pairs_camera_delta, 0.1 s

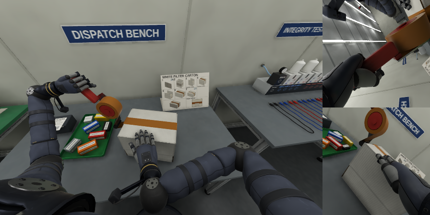R -82 218 490, -11 43 89, -26 -88 39, 30, tips 56 104 75, 27 143 96, 5 154 101, -17 145 97, -40 123 86. L -315 -128 501, 66 -55 51, -71 -25 66, 0, tips 36 -62 104, 20 -35 73, 5 -34 71, -9 -30 67, -21 -29 65. Base. Head 16 42. Camera 1414, 0 -75 -67

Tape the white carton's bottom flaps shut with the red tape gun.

R: position x=+2 y=+9 z=+6 rotation rx=-3.3 ry=+0.7 rz=-0.8 grip=-15 thumb thumb_x=+0 thumb_y=+0 thumb_z=+0 index index_x=-1 index_y=-7 index_z=+7 middle middle_x=+1 middle_y=-13 middle_z=+13 ring ring_x=+0 ring_y=-4 ring_z=+4 | L: position x=-16 y=-7 z=-2 rotation rx=-1.0 ry=+1.0 rz=-1.1 thumb thumb_x=-1 thumb_y=-3 thumb_z=-2 index index_x=+1 index_y=-10 index_z=-19 middle middle_x=-1 middle_y=-11 middle_z=-15 ring ring_x=-2 ring_y=-10 ring_z=-18 little little_x=-1 little_y=-11 little_z=-19 | base forward=+0 left=+0 turn_left=+0.0 | head pan=-0.1 tilt=+0.0
